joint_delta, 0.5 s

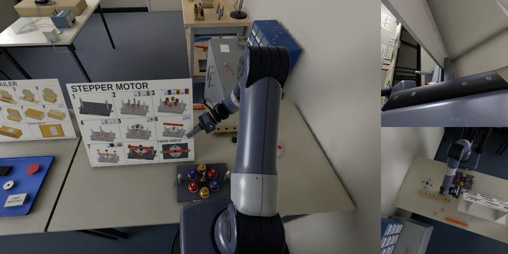R joints 7 56 88 52 80 -112, 450 129 124, -30 81 -50, 86 1 -50, 3. Torso joints 590. Base. Head -3 53. Camera 16 149 758, 60 -4 -80, -6 -100 0

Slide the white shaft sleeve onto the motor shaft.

R428493521552465516497 E500500
